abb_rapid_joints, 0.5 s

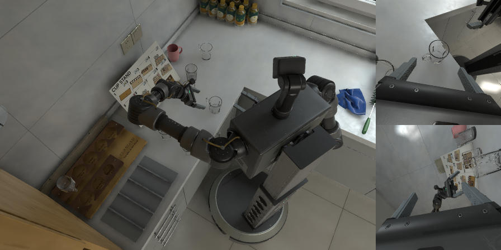R joints -27 19 -45 136 22 1 -93, 343 -84 196, 90 38 20, 12 21 -97, 110. L joints 96 29 -121 98 -24 29 -121, 493 66 147, -23 -67 -71, -94 33 0, 103. Torso joints 763. Base. Camera -257 568 1468, 43 -23 -87, -55 -83 -5
T_ROB_R: MoveAbsJ [-26.8,19.0,-44.6,136.3,22.3,0.6,-93.1], vmax, fine, tool0;
T_ROB_R: g_MoveTo 110.0;
T_ROB_L: MoveAbsJ [95.6,29.4,-121.0,97.7,-24.2,29.3,-121.3], vmax, fine, tool0;
T_ROB_L: g_MoveTo 103.1;
Set_torso [763.2];
Set_base [0.0,0.0,0.0];

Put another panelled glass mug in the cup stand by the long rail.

T_ROB_R: MoveAbsJ [-26.8,19.1,-44.6,136.3,22.2,0.6,-93.0], vmax, fine, tool0;
T_ROB_L: MoveAbsJ [95.6,25.8,-121.0,95.1,-24.7,32.0,-123.5], vmax, fine, tool0;
